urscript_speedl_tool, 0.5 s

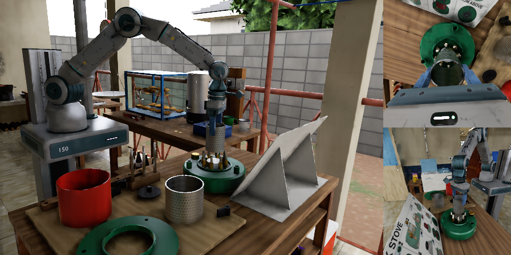R 99 272 998, 0 100 0, -37 0 -93, 74. Camera 1279, 1 26 97, 100 -2 0

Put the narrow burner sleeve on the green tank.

speedl(in_tool([0.001, 0.002, 0.042, 0.00, 0.00, 0.00]), a=5)
rq_move(98)
